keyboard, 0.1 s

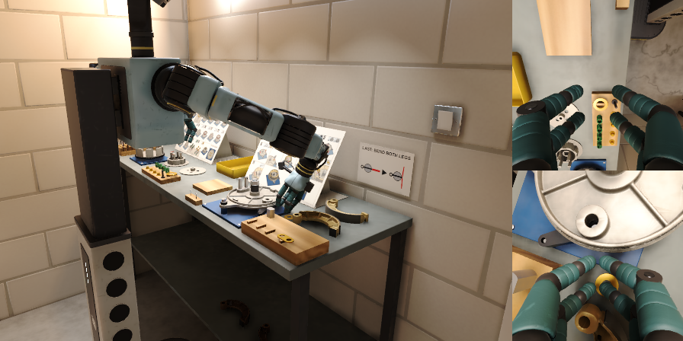R 96 486 1202, -42 90 11, 54 15 83, 2, tips 19 -9 132, 19 9 131, -19 10 131, -19 -10 132. L -299 327 1525, -1 100 0, -81 0 -59, 32, tips 19 24 131, 19 -24 131, -19 -24 131, -19 23 131. Base. Camera 527, 0 29 96, 100 0 0

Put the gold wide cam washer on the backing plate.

R> a1
